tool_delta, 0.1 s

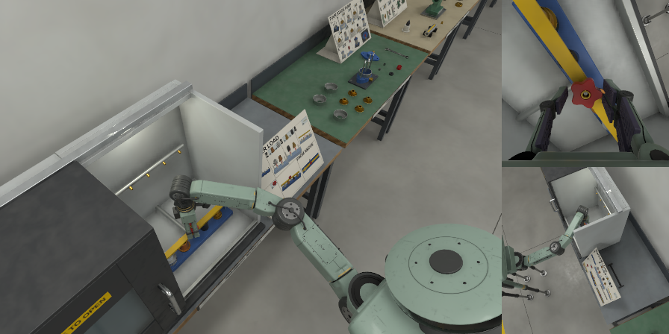R -230 1152 670, 0 100 0, 29 -1 -96, 58. Base. Camera 1283, 0 76 64, 100 0 0

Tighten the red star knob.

R500500500500500500500 B500500500
